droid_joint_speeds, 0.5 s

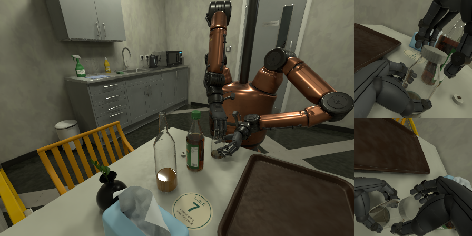R joints -39 55 -24 114 -30 -17 19, 475 47 119, 0 0 -100, 82 58 0, 60, tips 13 3 104, 18 76 105, 3 76 105, -11 76 102. L joints 63 99 40 121 -35 -58 -5, 471 44 51, 53 -77 -35, -82 -57 0, 46, tips 13 -13 104, 17 -71 105, 3 -71 105, -11 -71 102. Torso joints 140. Camera 1037 244 426, -75 -54 -39, -58 82 -3

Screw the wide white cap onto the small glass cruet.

[1.28, -0.01, 1.37, -0.21, -1.38, 0.69, -0.12, 0.25, 0.000, 0.000, 0.000, 0.000, 0.000, 0.000, 0.000, 0.000, 0.000, 0.000, 0.000, 0.000, -0.01, 0.00, 0.00, 0.00, 0.00, 0.00, 0.00, 0.61, 0.000, 0.000, 0.000, 0.000, 0.000, 0.000, 0.000, 0.000, 0.000, 0.000, 0.000, 0.000, 0.000]
